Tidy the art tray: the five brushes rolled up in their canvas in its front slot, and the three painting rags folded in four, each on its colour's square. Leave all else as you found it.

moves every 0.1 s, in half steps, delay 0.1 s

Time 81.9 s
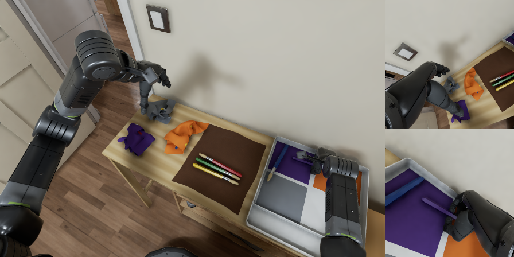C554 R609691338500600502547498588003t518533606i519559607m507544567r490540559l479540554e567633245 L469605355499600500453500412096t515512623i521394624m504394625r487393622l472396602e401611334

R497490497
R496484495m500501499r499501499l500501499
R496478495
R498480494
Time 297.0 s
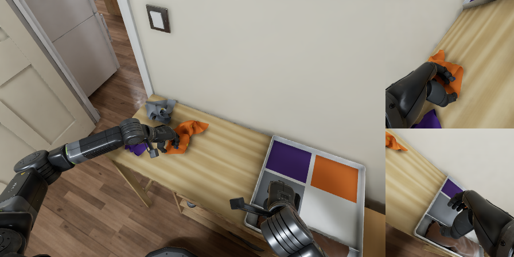C554 R549658294503600504543495590058t515510624i521583625m504583626r488583621l473586609e581631207 L468686360501600501420501439029t514475625i524432625m506431625r490460566l478461559e375643317

hold
hold
L499498498
hold
L498498501
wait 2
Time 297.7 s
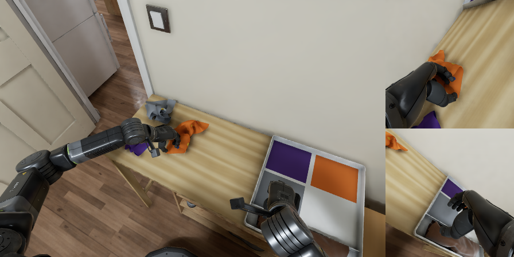C554 R549658294503600504543495590058t515510624i521583625m504583626r488583621l473586609e581631207 L468686361501600501420501439029t514475625i524432625m506431625r490460566l478461559e375643317

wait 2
L499500498
L499502498
hold
L499502498
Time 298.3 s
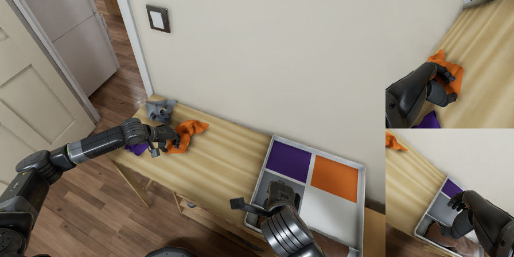C554 R549658294503600504543495590058t515510624i521583625m504583626r488583621l473586609e581631207 L468686361501600501420501439029t514475625i524432625m506431625r490460566l478461559e375643317

hold
L500502500
hold
L499500498
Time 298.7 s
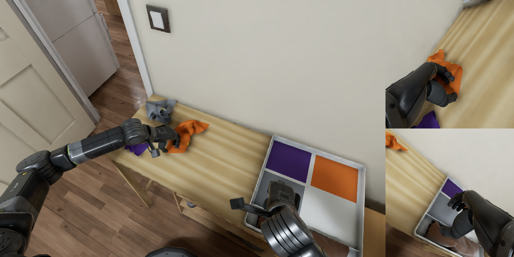C554 R549658294503600504543495590058t515510624i521583625m504583626r488583621l473586609e581631207 L468687361501600501420501439029t515475625i524432625m506431625r490460566l478461559e376643317

hold
Lt501500500
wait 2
Lt500494500i500505500m500505500
L499500498
Li500506500m500505500
Lt500495500i500506500m500505500
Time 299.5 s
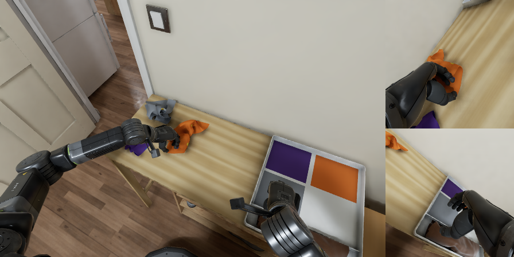C554 R549658294503600504543495590058t515510624i521583625m504583626r488583621l473586609e581631207 L468687361501600501420501439020t515471625i524435626m506435625r490460566l478461559e376643317

L500502500t500495500i500506500m500505500
Lt500495500i500506500m500505500
Lt500494500i500506500m500505500
L497500499t500494500i500507500m500505500
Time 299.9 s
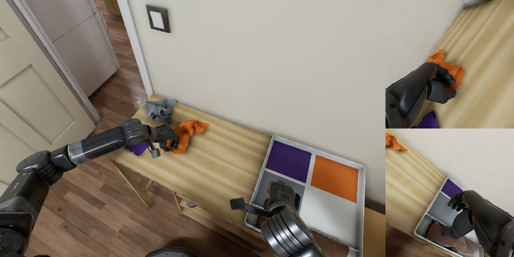C554 R549658294503600504543495590058t515510624i521583625m504583626r488583621l473586609e581631207 L468687361501600501420501439010t515466625i524442626m506441625r490460566l478461559e376643317

Lt500494500i499507500m500505500
Lt500494500i499508499m500505500
L499502498t500493500i499508498m500505500
Lt501493499m500505500
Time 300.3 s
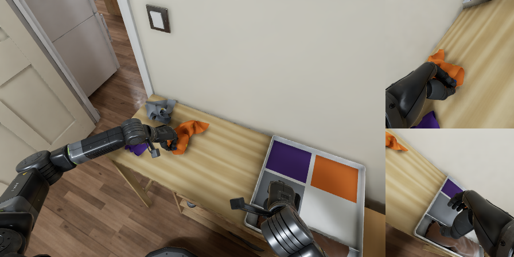C554 R549658294503600504543495590058t515510624i521583625m504583626r488583621l473586609e581631207 L468687361501600501420501439000t514460625i524449626m506447626r490460566l478461559e375643317

Lt501493499m500506500
Lt501494498m500502499
L500500500t502489496i498505498m499504497r500499498l501500498
Lt503481494i497508497m499508496r500500497
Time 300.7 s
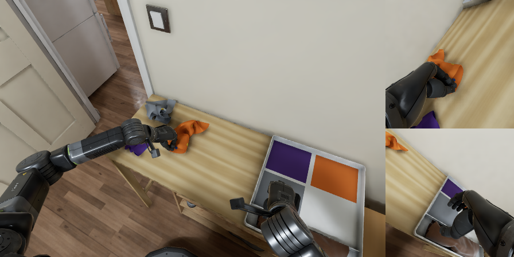C554 R549658294503600504543495590058t515510624i521583625m504583626r488583621l473586609e581631207 L468687361501600501420501439000t514458625i524452625m506450626r490460566l478461559e376643317

Lt502481494m499509496l501500497
Lr500500497
Lr500500497l501500498
Ll500500498
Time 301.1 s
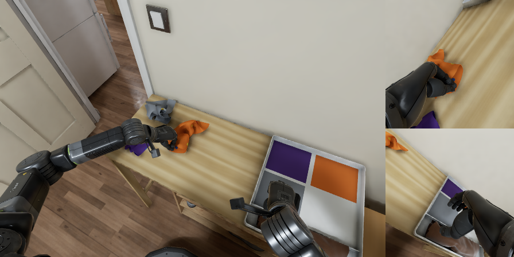C554 R549658294503600504543495590058t515510624i521583625m504583626r488583621l473586609e581631207 L468687361501600501420501439000t514456625i524453625m506451626r490460562l479461556e376643317

Lr500500497l500500498
L499496498l500500498
L498490494r500499497l500499498
L498482494l500499498
L498476494r500499498
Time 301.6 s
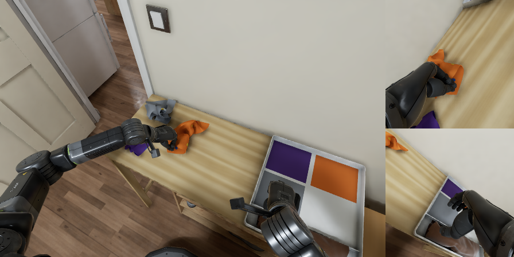C554 R549658294503600504543495590058t515510624i521583625m504583626r488583621l473586609e581631207 L468687360501600501420501439000t514456625i524452625m506451626r490460559l479460553e375643317

L497474492r500499498l500499499
L497472492l500499499
L498474494t501498499i500499500m500499499r499498499
L500476494t501501499i500497500r500500503l501501503
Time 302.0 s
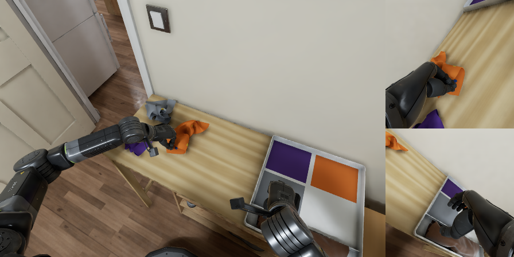C554 R549658294503600504543495590058t515510624i521583625m504583626r488583621l473586609e581631207 L468682359501600501420501439000t514456625i524452625m506451626r490459556l478459552e375641318

L500480494r500501506l501502505
L500486494t501499499r500502507l501502506
L501490496t502492497i500501499m500503499
Lt502489496i499502499m500504498r500500501l500499500
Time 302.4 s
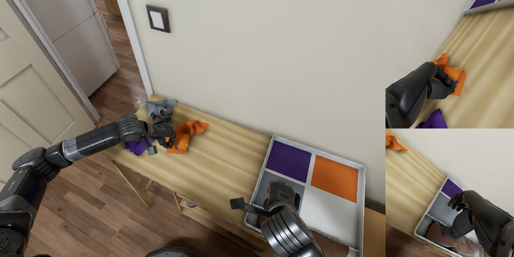C554 R549658294503600504543495590058t515510624i521583625m504583626r488583621l473586609e581631207 L468678358501600501421501439000t514459625i523452625m506450625r490459562l479461556e374640318

Lt502490497i499501499r500499498l500499498
Lt502492498m500503499
Lt502491497
Lt502492498r500500499l500500499
Lt502493498i501500500m500502499
Lr500500501l500500501
Lt502494498i500499500
Lt501497499i500498501m500501500r500500502l501501502
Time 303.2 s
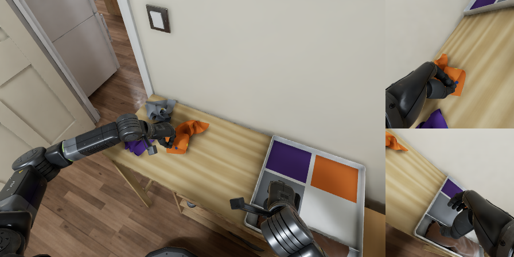C554 R549658294503600504543495590058t515510624i521583625m504583626r488583621l473586609e581631207 L468677358501600501420501439000t514458625i524453625m506450625r490459561l478460556e374640318

Lt501496499r500500502l501501502
Lt501493498i500500499m500502499
Lt501494498
Li500501499
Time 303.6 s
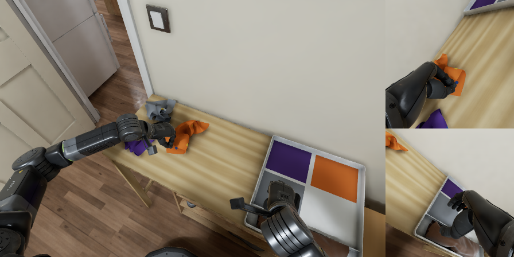C554 R549658294503600504543495590058t515510624i521583625m504583626r488583621l473586609e581631207 L468677358501600501420501439000t514458625i523452625m506450626r490459564l479461558e374640318

Lt501495498
Li500499500
hold
Lt501493498
Lt502492498i500500499r500500499l500499499
Lm500503499
Lm500502499
Lt501495498i500499500m500501499
Lt501496499i500498500r500500501l500500501
Lt501495498i500499500l500501501
Lt502492498i500500499m499503499
Lt502491497r500500499l500500499
Lr500500498
Lt501494498m500502499
hold
Lt502493498r500500501
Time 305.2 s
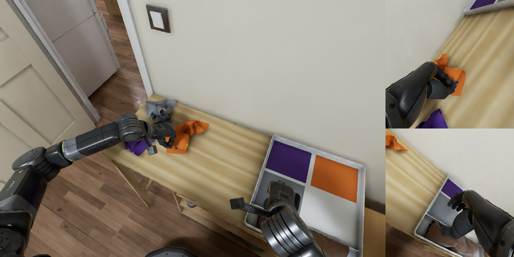C554 R549658294503600504543495590058t515510624i521583625m504583626r488583621l473586609e581631207 L468677358501600501420501439000t514458625i523453625m506450625r490459563l478460557e374640318

Lr500500501
Lt502493498i500499500
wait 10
L493502498500496500500t502495498i501495501m500501499
L486506497500494500500t501504500i501490502m500492500r500500501l501500501
L483512495500492500500t501516500i502481501m500485500r500500502l500500502
L485516495500492500500t501521500i501479501m500483500
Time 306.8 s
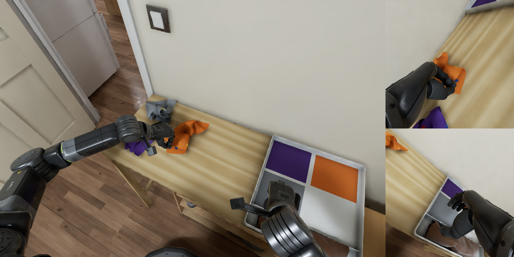C554 R549658294502600504543495590058t515510624i521583625m504583626r488583621l473586609e581631207 L466678358501600501422501437000t514459624i523449626m506446625r490459563l479460557e373640318

L490522495500494500500i500483499m500484500r500500502l500500502
L497524497i499490499
L505524502
L512518509
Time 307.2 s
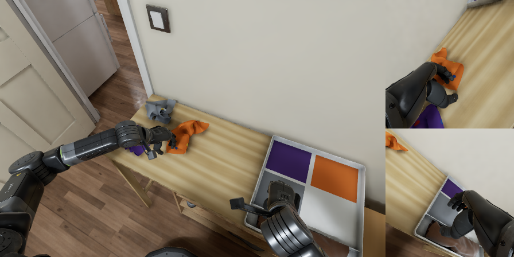C554 R549658294503600504543495590058t515510624i521583625m504583626r488583621l473586609e581631207 L465684357500600501425501434035t515478624i524428626m506428625r490459566l478461559e372642316

L516510514
L519502517
L519498517
L518498515
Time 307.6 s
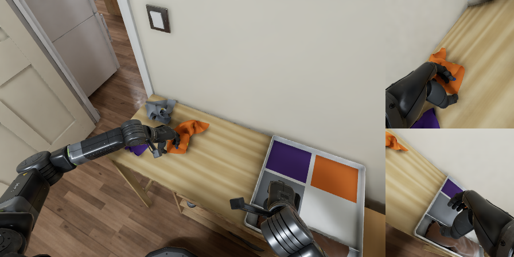C554 R549658294503600504543495590058t515510624i521583625m504583626r488583621l473586609e581631207 L469686360500600501425501434037t515479624i523428626m506427625r490459566l479460559e376644317

L512500510
L507498508
L503498503
L500498500
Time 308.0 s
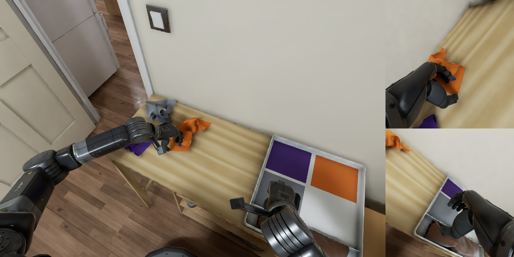C554 R549658294503600504543495590058t515510624i521583625m504583626r488583621l473586609e581631207 L471686363500600501425501434037t515479624i523428626m506427625r490459566l479460559e379644318

hold
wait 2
L499500498
L499502498
L499502498
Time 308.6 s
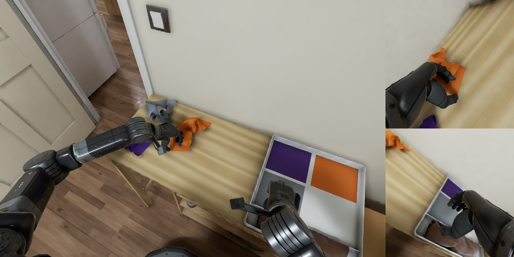C554 R549658294503600504543495590058t515510624i521583625m504583626r488583621l473586609e581631207 L471686363500600501425501434037t515479624i523428626m506427625r490459566l479460559e379644318

L500502500
L500502500
L499502498
L499502498
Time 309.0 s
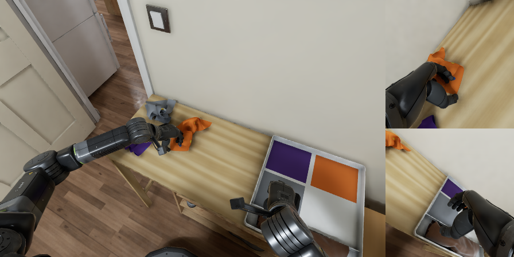C554 R549658294503600504543495590058t515510624i521583625m504583626r488583621l473586609e581631207 L471687363500600501425501434037t515479624i523428626m506427625r490459566l479460559e380645318

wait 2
Lt500494500i500505500m500504500
hold
Li500506500m500504500
Lt500496500i500506500m500504500
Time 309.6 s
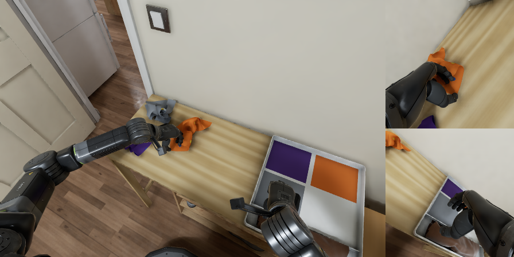C554 R549658294503600504543495590058t515510624i521583625m504583626r488583621l473586609e581631207 L471687363501600501425501434030t515475624i523430626m506430625r490459566l479460559e380645318

Lt500496500i500506500m500504500
Lt500496500i500506499m500504500
Lt500496500i500507499m500504500
L497504499t500496500i500506500m500504500
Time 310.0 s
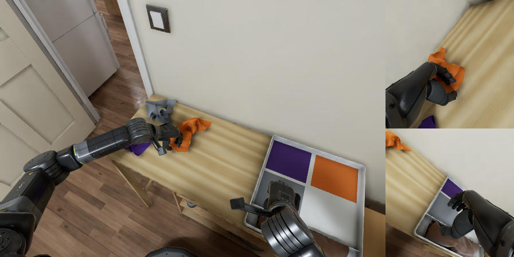C554 R549658294503600504543495590058t515510624i521583625m504583626r488583621l473586609e581631207 L471687363501600501425501434020t515471624i524436626m506435625r490459566l479460559e380645318

L497502499t500496500m500504500
Lt500496500i500505500m500504500
Lt500496500i500507499m500504500
Lt500495500m500504500
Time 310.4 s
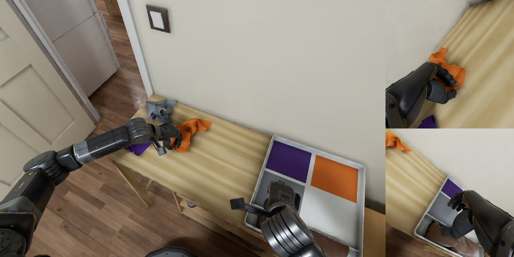C554 R549658294503600504543495590058t515510624i521583625m504583626r488583621l473586609e581631207 L471687363501600501425501434011t515466624i524441626m506440625r490459566l479460559e380645318

Lt499495500i500506500m500505500
Lt499495500i500505500m500505500
Lt499495500i500505499m500505500
Lt500494500i500505499m500505500
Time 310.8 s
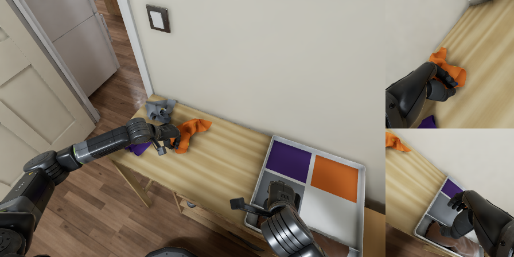C554 R549658294503600504543495590058t515510624i521583625m504583626r488583621l473586609e581631207 L471687363501600501425501434000t515462625i524448626m506445625r490459566l479460559e380645318

Lt500493500m500505500
Lt500492499i499504499m500506500
Lt500494498i498502499m500502499
Lt501488496i498505498m500506497r500500499l500500499
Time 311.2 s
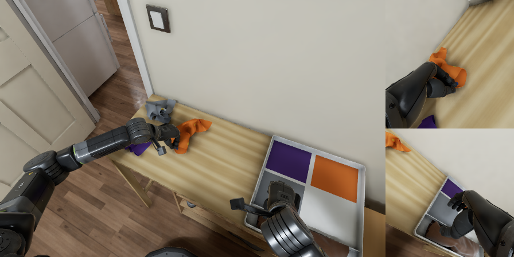C554 R549658294503600504543495590058t515510624i521583625m504583626r488583621l473586609e581631207 L471687363501600501425501434000t515459626i525451625m506449626r490459566l479460559e380645318

Lt502483494i497507497m499507496r500500497l500500497
Lt502480493i498507497m499509496l501500497
Lr500500497
Lr500500497l501499498
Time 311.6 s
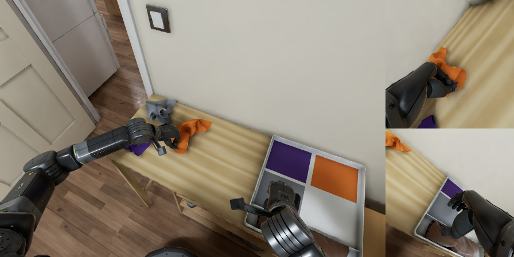C554 R549658294503600504543495590058t515510624i521583625m504583626r488583621l473586609e581631207 L471687363501600501425501434000t514457625i524454624m506452625r490459563l479460557e380645318

L499498498l500500498
L501492496r500500497l500500498
L502486493r500500497l500500498
L501478491l500499498
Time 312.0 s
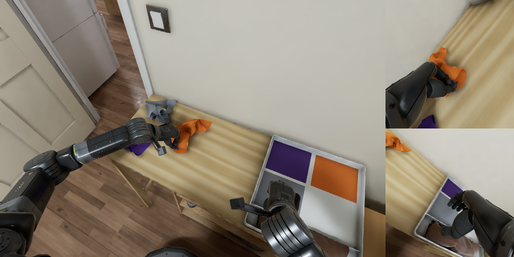C554 R549658294503600504543495590058t515510624i521583625m504583626r488583621l473586609e581631207 L471687363500600501425501434000t515457625i524454624m507452625r490459560l479460555e380645318

L499474492r499499497l500499498
L499474492l500499498
L499474492
L501472491r500499499l500499499
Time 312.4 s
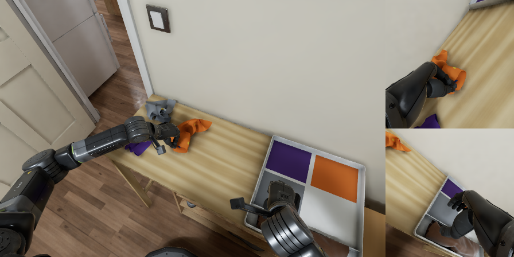C554 R549658294503600504543495590058t515510624i521583625m504583626r488583621l473586609e581631207 L472682361500600501425501434000t515457625i524454624m507452625r490459557l478459552e379643319

L501472491r500498499
L499476492t500497499i499498501m499499500
L500480494t500500499i499496501m499498500r500501504l501501503
L501486496r500502506l501502505
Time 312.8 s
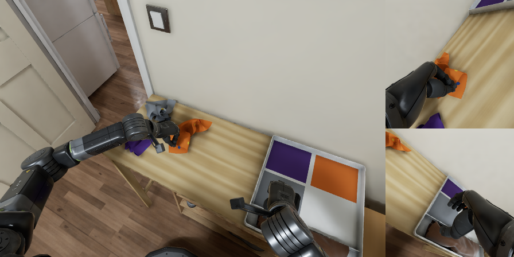C554 R549658294503600504543495590058t515510624i521583625m504583626r488583621l473586609e581631207 L472677360501600501425501434000t515457625i524453624m507451625r490457556l478458551e379642319

L499490496r500502507l501502506
Lt501493498i500500499m500502499r500501505
Lt502490497i500501499m500503498r500500501l500500501
Ll500500499
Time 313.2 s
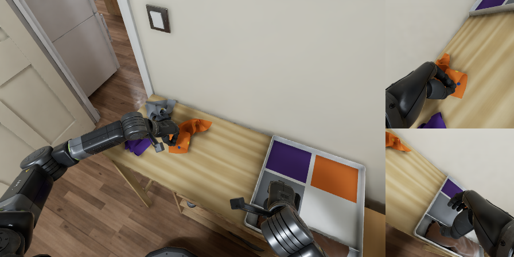C554 R549658294503600504543495590058t515510624i521583625m504583626r488583621l473586609e581631207 L472675359500600501425501434000t514459625i523453625m506450625r490460564l479460557e379641320

Lt502493498i500499500m500502499
hold
hold
Ll500500501
hold
hold
Ll501500500
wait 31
L502496499i501498501
L511492507t501496498i500497500m500499499
L520486514500498500500t501506500i502490502m500490501r500500502l500500501
L530480523501496502500t501517500i501482501m501482501l500500502
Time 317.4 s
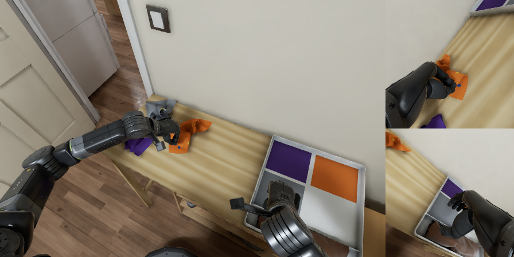C554 R549658294503600504543495590058t515510624i521583625m504583626r488583621l473586609e581631207 L473674360500600501425501434000t514458624i523451625m506449625r490459563l479460557e380641320

L540476528501496502500t501519500i501481501m500485500r500500502
L544476533500496500500i500484499m500488500r500500502
L543478536500496500500i499491499l500501501
L543486538502496499500
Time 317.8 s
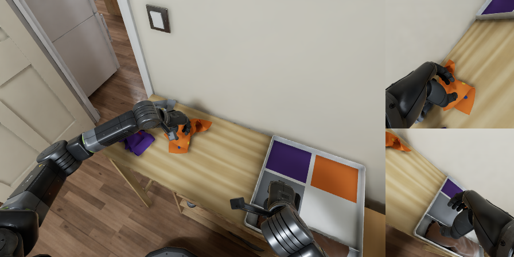C554 R549658294503600504543495590058t515510624i521583625m504583626r488583621l473586609e581631207 L482670367500600500427500432030t515476624i524431626m507431625r490459565l479460559e390640324

L543496538502496499500i500499499
L541502536502496499500
L539500537502496499500
L540502541502496499500
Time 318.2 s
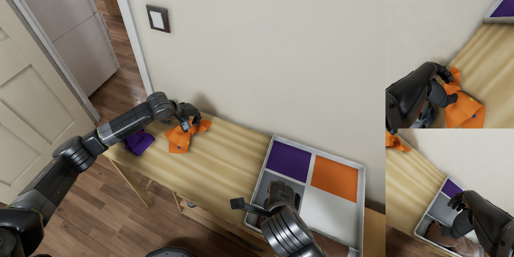C554 R549658294503600504543495590058t515510624i521583625m504583626r488583621l473586609e581631207 L491670376499600501429500430033t515478624i524429625m507429625r490459566l479461560e402638326

L543502542
L544506539501498497500
L541514536501496497500
L527528527
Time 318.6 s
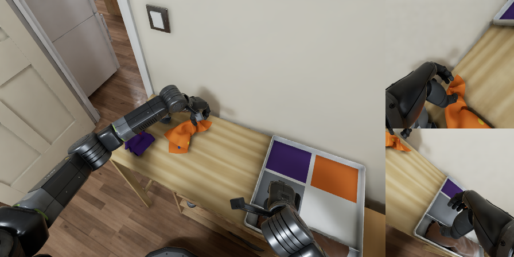C554 R550658294503600504543495590058t515510624i521583625m504583626r488583621l473586609e581631207 L501671385500600501430501428033t515478624i524429625m507429625r490459566l479461560e415635327

L512538515
L503534509
L500522506
L499510503
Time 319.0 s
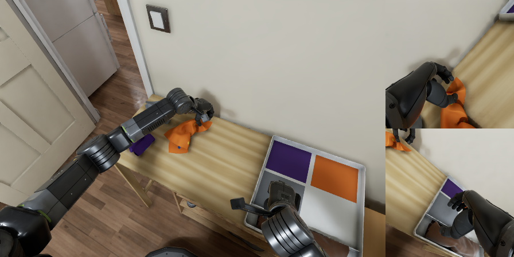C554 R550658294502600504543495590058t515510624i521583625m504583626r488583621l473586609e581631207 L504678388500600501431501428033t515478624i524429625m507429625r490459566l479461560e422635326

hold
hold
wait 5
L496506501500498500500
L497514503
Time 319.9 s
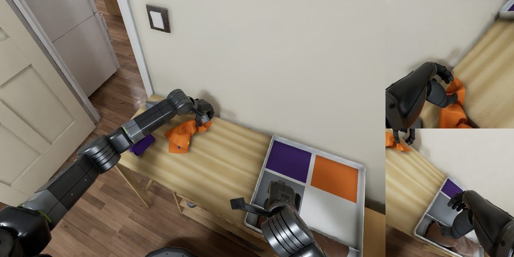C554 R550658294502600504543495590058t515510624i521583625m504583626r488583621l473586609e581631207 L504679389500600501431501428033t515478624i524429625m507429625r490459566l479461560e423636326

L499518503500498500500
L501518502500496500500
L501518502
L499514503500498500500
